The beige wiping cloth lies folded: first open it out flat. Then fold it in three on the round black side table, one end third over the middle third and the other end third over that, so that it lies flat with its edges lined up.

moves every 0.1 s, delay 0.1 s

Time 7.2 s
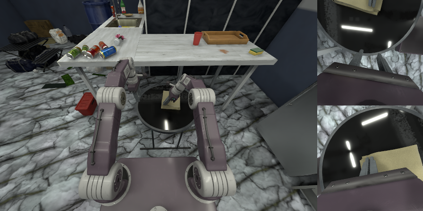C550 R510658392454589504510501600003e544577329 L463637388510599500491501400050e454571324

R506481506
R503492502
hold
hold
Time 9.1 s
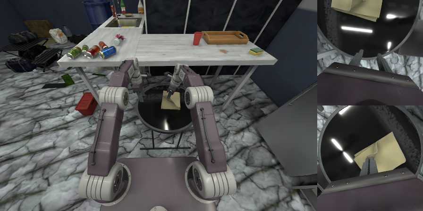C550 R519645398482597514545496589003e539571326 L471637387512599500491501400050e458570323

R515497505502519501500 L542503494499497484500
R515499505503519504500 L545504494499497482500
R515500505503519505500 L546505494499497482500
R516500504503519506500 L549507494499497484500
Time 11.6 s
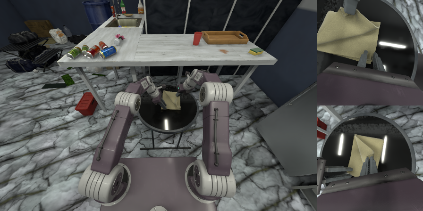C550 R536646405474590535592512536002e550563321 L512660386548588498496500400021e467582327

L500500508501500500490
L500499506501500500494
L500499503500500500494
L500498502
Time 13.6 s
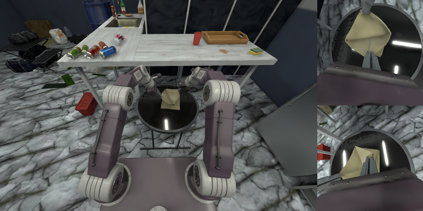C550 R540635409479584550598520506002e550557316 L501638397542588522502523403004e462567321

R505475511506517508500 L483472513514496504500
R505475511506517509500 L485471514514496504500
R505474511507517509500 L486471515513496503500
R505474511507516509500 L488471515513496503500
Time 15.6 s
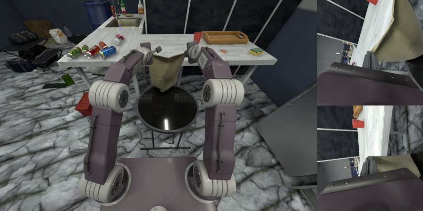C550 R547574439497537593521591464002e547552311 L486573435512533594510594466003e463553308

R500462516510507515500 L498463523514497502500
R500475510506504510500 L498476515509498501500
R499489504 L498489506
hold
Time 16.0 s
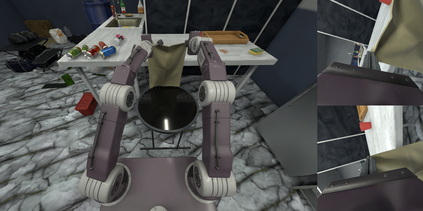C550 R547562444499528596502596472002e547558316 L486562443508519598509598480003e466560314

R499499498501500500500 L499498499501500500500
hold
R500499499
R500499499
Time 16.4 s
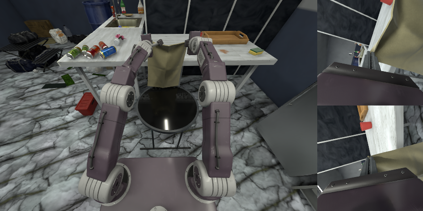C550 R547562444499527596502596473002e546557316 L486561443508518598509598481003e466560315

hold
hold
hold
hold
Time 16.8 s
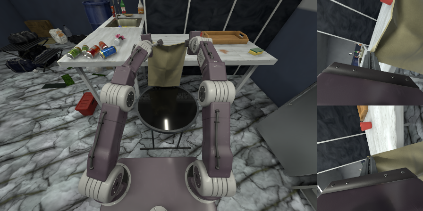C550 R547562444499527596502596473002e547558316 L486562443508519598509598481003e466560315

hold
hold
hold
hold
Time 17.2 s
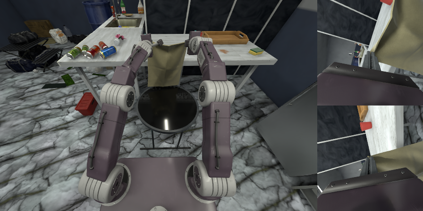C550 R547562444499527596502596473002e547558316 L486562443508519598509598481003e466560315

hold
hold
hold
hold
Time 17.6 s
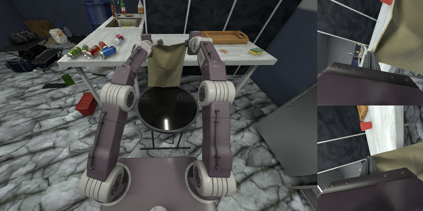C550 R547562444499527596502596473002e547558316 L486562443508519598509598481003e466560315

hold
hold
hold
hold
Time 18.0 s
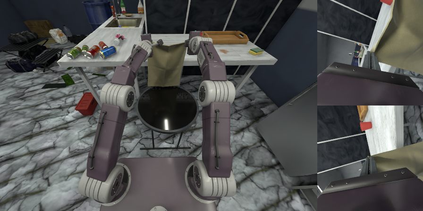C550 R547562444499527596502596473002e547558316 L486562443508519598509598481003e466560315

hold
hold
hold
hold
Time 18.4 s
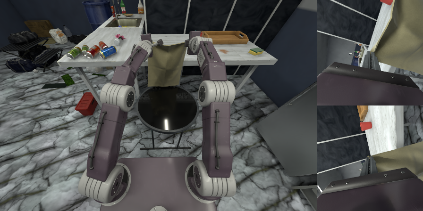C550 R547562444499527596502596473002e547558316 L486562443508519598509598481003e466560315

hold
hold
hold
hold
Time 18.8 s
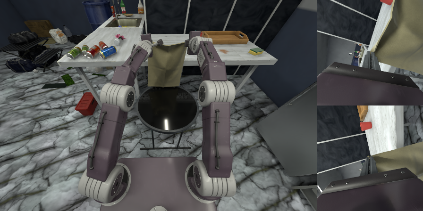C550 R547562444499527596502596473002e547558316 L486562443508519598509598481003e466560315

hold
hold
hold
hold
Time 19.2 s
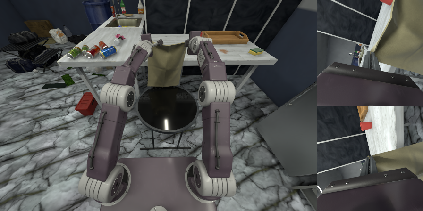C550 R547562444499527596502596473002e547558316 L486562443508519598509598481003e466560315

hold
hold
hold
R500509488493500500500 L499509488493500500500
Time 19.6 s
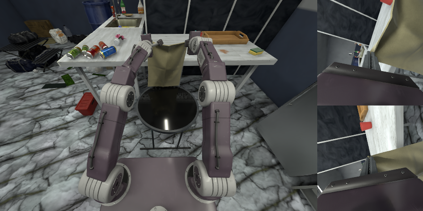C550 R547562444499527596502596473002e547558316 L486562443508519598509598481003e466560315

R500520476486500500500 L500520477485500501500
R500526468482500500500 L501526468481500501500
R500530466481500500500 L502531465480501501500
R501536464480501500500 L501536463479501502500
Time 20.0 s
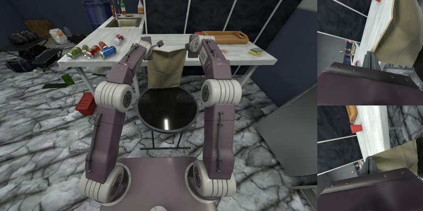C550 R547570435499544590502590456002e547553312 L486570434508537593508592463003e465556311

R501540461479501500500 L501540461479501502500
R500541460479500500500 L501542460479500501500
R500541460479500500500 L500542460478500501500
R500539462478500500500 L500539461478500502500
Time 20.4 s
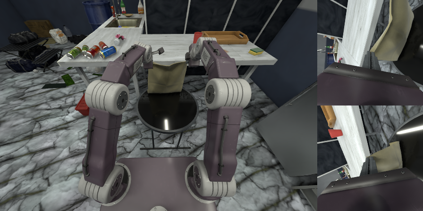C550 R547584422500564577502577436002e547548307 L487584421508558581506581441003e464550304

R501538464478500500500 L500538463479501502500
R501537465478500500500 L500537464479501502500
R501537464479500500500 L501537464479500501500
R500539463479500500500 L501539463479500501500
